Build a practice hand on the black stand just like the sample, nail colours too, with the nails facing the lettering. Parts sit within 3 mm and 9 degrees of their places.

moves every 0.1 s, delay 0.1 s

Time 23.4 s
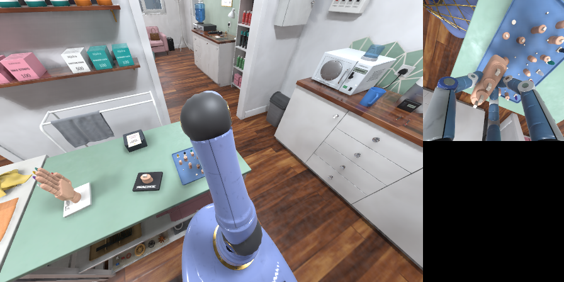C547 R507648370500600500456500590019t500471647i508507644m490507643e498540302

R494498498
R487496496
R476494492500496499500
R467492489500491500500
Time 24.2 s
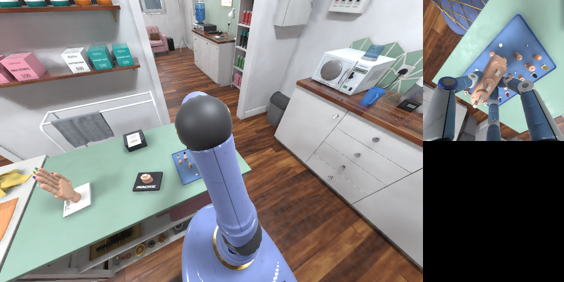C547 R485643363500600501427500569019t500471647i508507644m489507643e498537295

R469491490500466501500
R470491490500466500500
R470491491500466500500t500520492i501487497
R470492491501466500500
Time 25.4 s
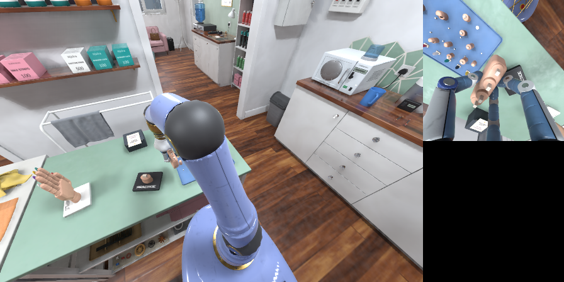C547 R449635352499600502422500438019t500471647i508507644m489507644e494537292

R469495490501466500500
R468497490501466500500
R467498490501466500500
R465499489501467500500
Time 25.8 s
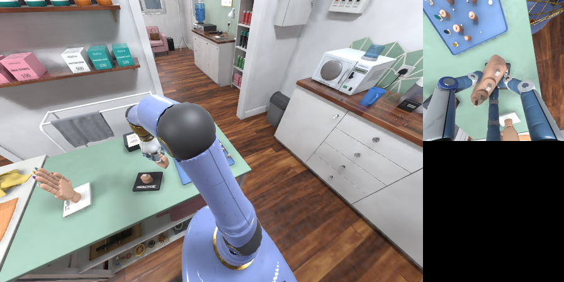C547 R436633348498600503461502408019t500471647i508507644m489507644e491539293

R461503488501469501500e481510502
R458508487501472501500
R464514488501482500500
R473518491501491500500
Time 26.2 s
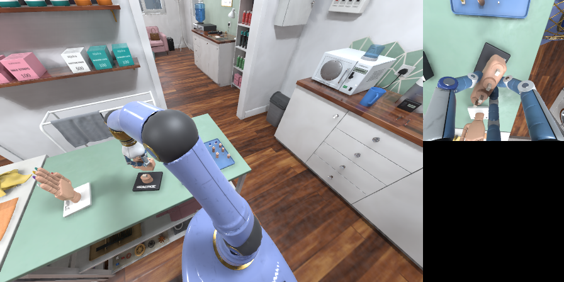C547 R419635343497600503502503400019t500471647i508507644m489507644e483543294

R485517495
R494515498500499501500
R499510500
R500506501
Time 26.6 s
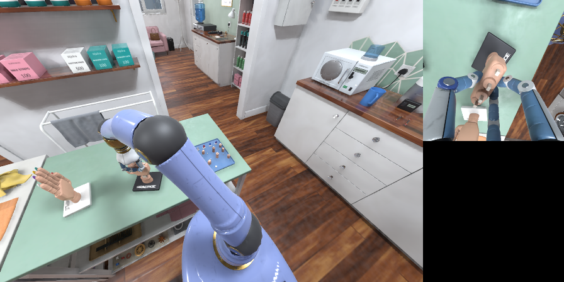C547 R413642341497600503507503400019t500471647i508507644m489507644e477548296

hold
hold
hold
R501502500500500501500
R501504499500499502500
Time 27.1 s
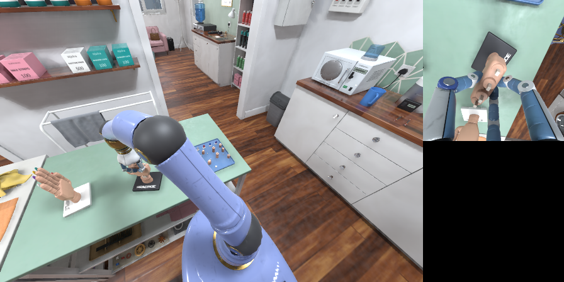C547 R413643341497600503507503400019t500471647i508507644m489507644e476548296

R501503500
R501502500
R501504500
R501505501
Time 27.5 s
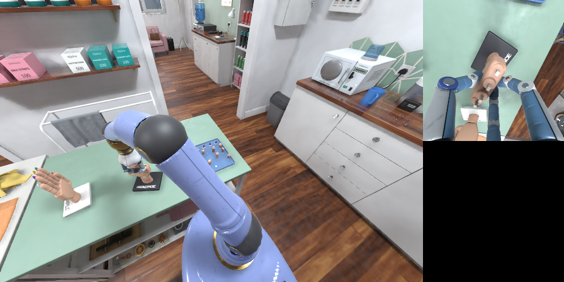C547 R414645341495600503508503400019t500471647i508507644m489507644e477548296

R500505501
R500505501
R500505501
R501504501
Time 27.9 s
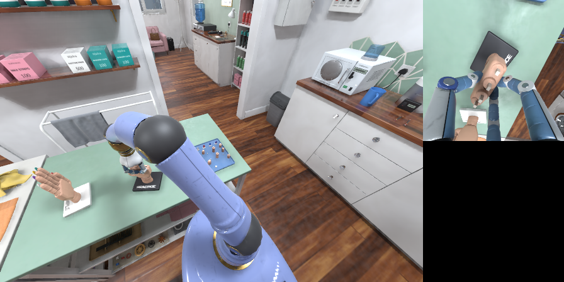C547 R414647341495600503508503400019t500471647i508507644m489507644e476548297

R501502501
hold
hold
R500501501
R500503501
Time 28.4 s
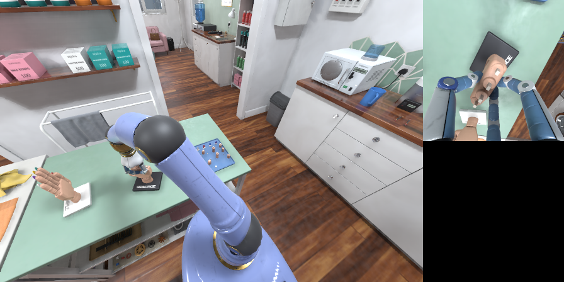C547 R414649341495600503508503400019t500471647i508507644m489507644e476549298

hold
hold
Rt500515494i498494498m501496499
Rt500505498i500497499m500497499
Rt500499500i501500500m499500500
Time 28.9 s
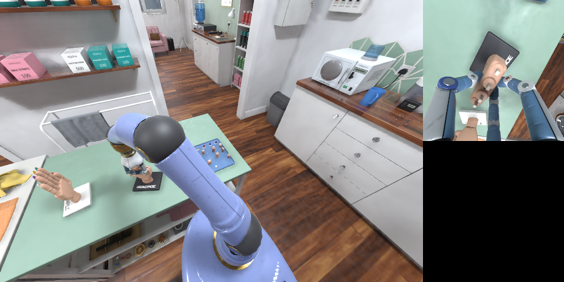C547 R414649342495600503508503400019t500471647i508507644m489507644e476549298

Rt500498500i502500500m498500500
Rt500498500i503500500
Rt500498500i503501501m497501501
Rt500495500i509503501m492504501
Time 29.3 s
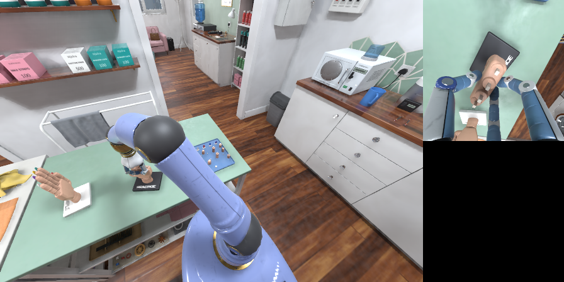C547 R414649342495600503508503400023t500468647i509509644m488508643e476549298

Rt500493500i520509502m483508502
Rt500496500i517508502m486507502
Rt500500499m490505502
R500499500t500503500i504502501
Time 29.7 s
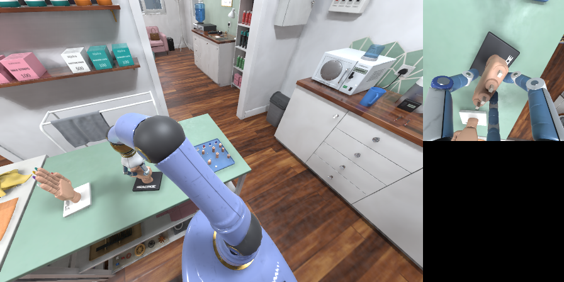C547 R414649342495600503508503400050t500462647i526516646m474515646e476549298

R499494500t500504500
R499486500i501500500
R500475500
R501468502
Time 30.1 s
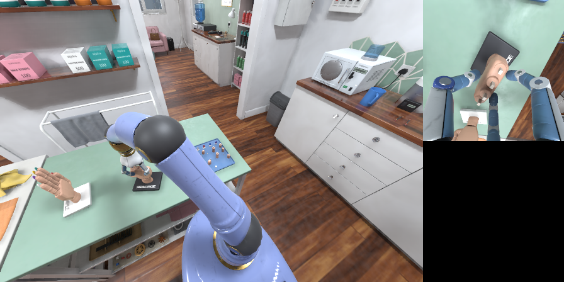C547 R413647342495600503508504400051t500466647i529517647m471517647e476548297

R506468505500502500500
R512472510500506500500t500503500i498498500m502499500
R521482516499515500500t500505500i496497500m504498500
R526490521498525500500t500505500
